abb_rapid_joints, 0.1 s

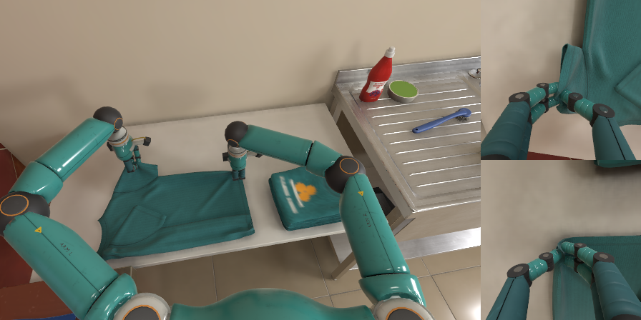R joints 123 25 -81 67 89 -83 -122, 588 71 39, 14 2 -99, -98 -17 -14, 0, tips 0 -7 144, 12 8 145, -12 8 145. L joints 124 87 -96 83 103 -79 31, 585 416 81, 10 2 -100, -98 -17 -10, 0, tips 0 6 143, 12 -7 145, -12 -8 146. Torso joints 355. Base. Camera 34 57 842, 60 0 -80, 1 -100 0
T_ROB_R: MoveAbsJ [123.0,25.4,-80.6,66.6,89.4,-83.4,-121.9], vmax, fine, tool0;
T_ROB_R: g_MoveTo 0.0;
T_ROB_R: Set_thumb [0.0,-7.0,143.6];
T_ROB_R: Set_index [11.5,8.3,144.9];
T_ROB_R: Set_middle [-11.5,8.4,145.1];
T_ROB_L: MoveAbsJ [123.6,86.7,-96.2,82.7,103.4,-78.9,30.7], vmax, fine, tool0;
T_ROB_L: g_MoveTo 0.0;
T_ROB_L: Set_thumb [0.0,6.2,142.8];
T_ROB_L: Set_index [11.5,-6.8,145.0];
T_ROB_L: Set_middle [-11.5,-7.5,145.5];
Set_torso [354.8];
Set_base [0.0,0.0,0.0];

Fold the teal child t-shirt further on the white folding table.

T_ROB_R: MoveAbsJ [123.3,27.4,-80.5,71.4,87.9,-82.3,-118.6], vmax, fine, tool0;
T_ROB_R: Set_thumb [0.0,1.9,139.4];
T_ROB_R: Set_index [11.5,2.6,142.8];
T_ROB_R: Set_middle [-11.5,1.9,142.7];
T_ROB_L: MoveAbsJ [125.5,90.8,-95.2,89.4,101.8,-79.8,34.0], vmax, fine, tool0;
T_ROB_L: Set_thumb [0.0,-0.8,139.7];
T_ROB_L: Set_index [11.5,-1.7,142.6];
T_ROB_L: Set_middle [-11.5,0.2,142.3];
